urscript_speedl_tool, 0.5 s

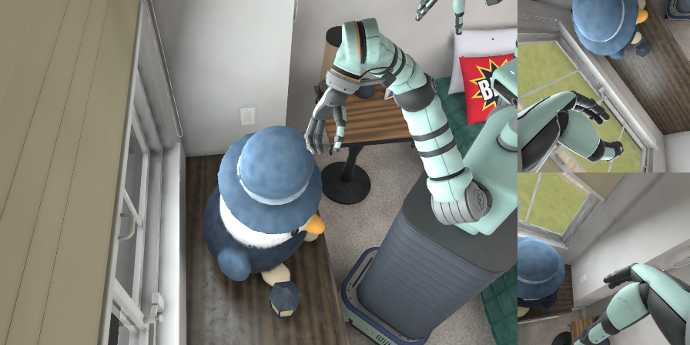R 428 553 851, 0 100 0, -78 0 62, 81, tips 13 -10 103, 18 89 104, 3 89 105. L 133 599 504, -2 51 -86, 56 -71 -43, 37, tips 13 -17 104, 18 -65 105, 3 -69 105. Camera 2185, 0 80 59, 100 0 0

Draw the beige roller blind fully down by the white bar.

speedl(in_tool([0.000, -0.001, -0.001, 0.00, 0.00, 0.00]), a=5) # right
rq_move(0) # right
set_thumb([0.000, 0.000, 0.000]) # right
set_index([0.000, 0.000, 0.000]) # right
set_middle([0.000, 0.000, 0.000]) # right
speedl(in_tool([-0.140, -0.054, 0.085, -1.29, -0.77, 0.95]), a=5) # left
rq_move(116) # left
set_thumb([0.001, -0.001, -0.001]) # left
set_index([0.000, 0.001, -0.001]) # left
set_middle([0.000, 0.000, -0.001]) # left
